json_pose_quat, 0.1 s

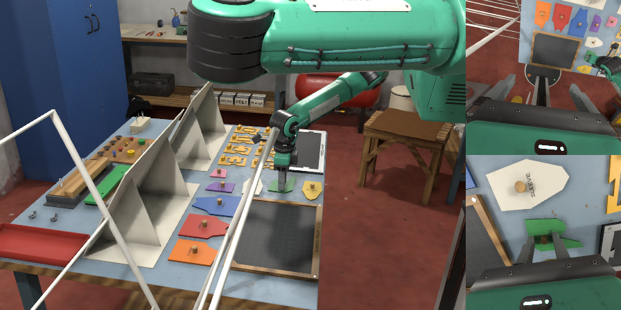R 417 -266 22, 0 -1 -100, -1 -100 1, 36. L 397 64 472, 0 0 -100, 0 -100 0, 110. Base. Camera 311 961 735, 19 -87 -45, -98 -21 0
{"right": {"position": [0.417, -0.266, 0.022], "rotation": [0.003, 1.000, -0.004, -0.002], "gripper": 0.036}, "left": {"position": [0.397, 0.064, 0.472], "rotation": [0.001, -1.000, 0.000, 0.001], "gripper": 0.110}, "base": [0.000, 0.000, 0.000]}

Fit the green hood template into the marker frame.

{"right": {"rotation": [0.001, 1.000, -0.004, 0.002], "gripper": 0.000}, "left": {"rotation": [0.000, -1.000, 0.000, 0.000]}}
